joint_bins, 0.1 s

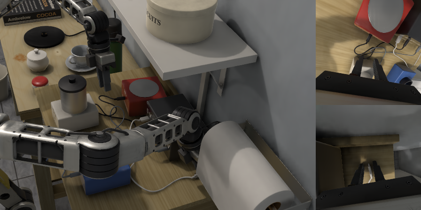R joints 94 39 -109 66 -95 63 -158, 620 -310 18, 31 -10 -94, 14 -98 15, 26. L joints 111 30 -110 101 -70 65 -107, 442 54 105, 4 -24 -97, 15 -96 24, 29. Torso joints 430. Camera 130 -1008 954, 33 69 -64, 92 -38 6

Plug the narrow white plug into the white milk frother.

128 128 128 128 128 128 128 14 128 128 128 128 128 128 128 67 128
